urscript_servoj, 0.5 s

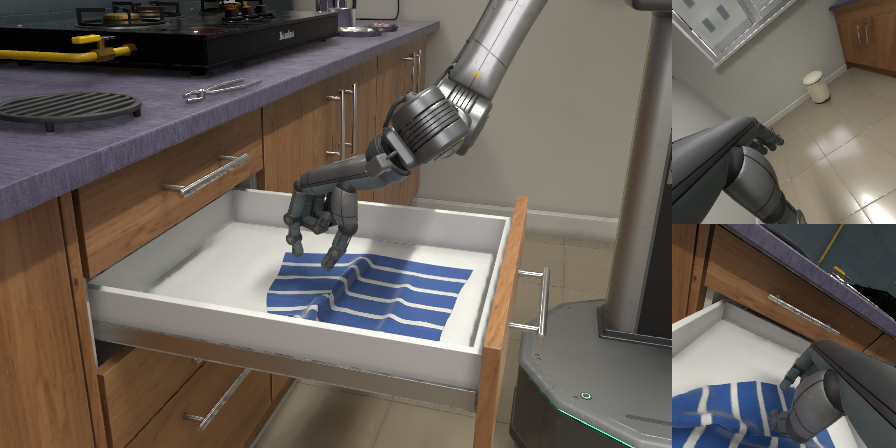R joints 11 24 95 -25 -109 95, 515 -577 628, 5 -19 -98, -24 -95 18, 18, tips 18 30 148, 18 81 149, 8 52 88, -12 48 79, -26 46 71. L joints 45 19 103 17 -109 16, 728 266 913, 0 0 -100, -100 0 0, 114, tips 18 13 147, 25 -124 148, 5 -125 149, -15 -125 145, -33 -123 122. Torso joints 624. Camera 1328 -280 998, -89 -29 -35, -31 95 1
servoj([0.1914, 0.4237, 1.6535, -0.4290, -1.9092, 1.6650]) # right
rq_move(214) # right
set_thumb([0.018, 0.030, 0.148]) # right
set_index([0.018, 0.081, 0.149]) # right
set_middle([0.008, 0.052, 0.088]) # right
set_ring([-0.012, 0.048, 0.079]) # right
set_little([-0.026, 0.046, 0.071]) # right
servoj([0.7826, 0.3355, 1.7968, 0.2893, -1.8975, 0.2753]) # left
rq_move(0) # left
set_thumb([0.018, 0.013, 0.147]) # left
set_index([0.025, -0.124, 0.148]) # left
set_middle([0.005, -0.125, 0.149]) # left
set_ring([-0.015, -0.125, 0.145]) # left
set_little([-0.033, -0.123, 0.122]) # left
set_torso([0.624])

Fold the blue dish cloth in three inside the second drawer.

servoj([-0.0634, 0.6864, 1.8648, 0.0408, -1.8992, 1.9519]) # right
set_thumb([0.018, 0.031, 0.148]) # right
set_little([-0.025, 0.046, 0.071]) # right
servoj([0.7831, 0.3342, 1.7931, 0.2869, -1.8953, 0.2731]) # left
